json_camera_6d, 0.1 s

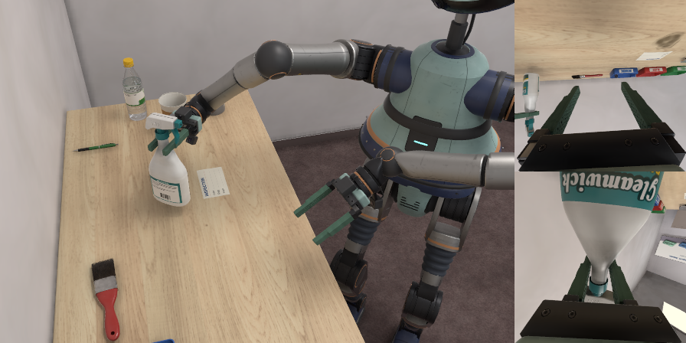R -240 -57 1219, -43 59 -68, 90 28 -33, 31. L 116 120 1108, -78 62 8, 40 60 -69, 80. Camera 969, 0 -76 -65
{"right": {"position": [-0.240, -0.057, 1.219], "rotation": [0.003, 0.755, 0.655, 0.903, 0.280, -0.327], "gripper": 0.031}, "left": {"position": [0.116, 0.120, 1.108], "rotation": [0.482, 0.508, 0.714, 0.401, 0.597, -0.695], "gripper": 0.080}}

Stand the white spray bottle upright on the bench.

{"right": {"position": [-0.269, -0.086, 1.252], "rotation": [0.003, 0.761, 0.648, 0.853, 0.336, -0.399], "gripper": 0.000}, "left": {"position": [0.116, 0.120, 1.108], "rotation": [0.483, 0.508, 0.713, 0.400, 0.596, -0.696], "gripper": 0.080}}
